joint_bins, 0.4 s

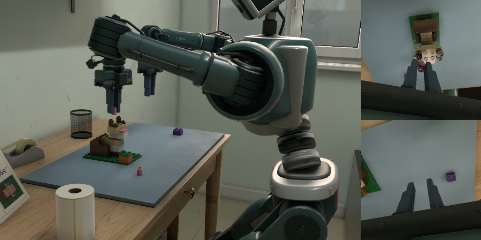R joints 100 48 -90 98 -82 97 -127, 473 -225 188, 1 0 -100, -3 -100 0, 25. L joints 107 19 -101 88 -73 86 -134, 472 46 176, -1 1 -100, -35 -93 0, 15. Torso joints 301. Base. Camera -134 1160 449, 32 -92 -23, -94 -34 4

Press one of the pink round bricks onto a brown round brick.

128 128 128 128 128 128 128 57 122 106 129 108 126 126 134 0 128 128 128 128
